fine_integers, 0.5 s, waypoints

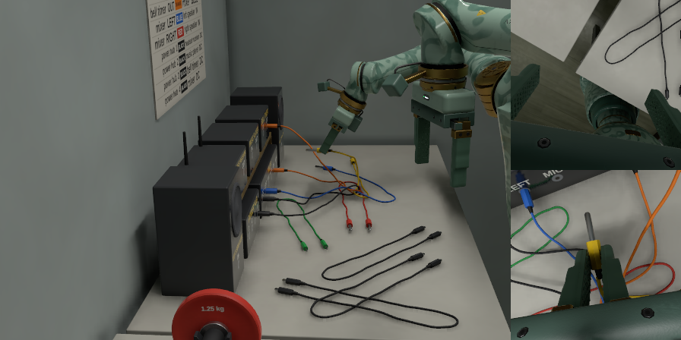R 418 -531 130, 44 -23 -87, -45 -89 1, 12. L 470 214 302, 0 0 -100, 0 -100 0, 110. Base. Camera 935 1148 622, -19 -94 -30, -98 21 -4
41768,-53078,12989,28431,-6723,7511,1245,47040,21360,30203,31392,-19,-19,11000,0,0,0

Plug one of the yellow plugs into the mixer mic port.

49370,-53063,6156,29117,-5068,7736,0,47064,21348,30199,31387,-18,-21,11000,-2,0,-1
